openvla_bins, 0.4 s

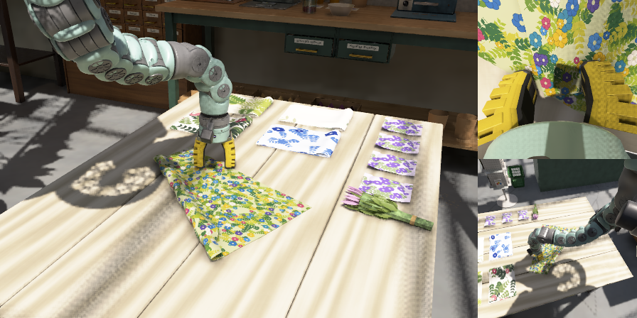R -58 6 1122, -2 89 45, -100 -1 -3, 45. Camera 513, 2 -90 -44

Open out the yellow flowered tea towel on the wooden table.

126 129 127 128 127 128 103
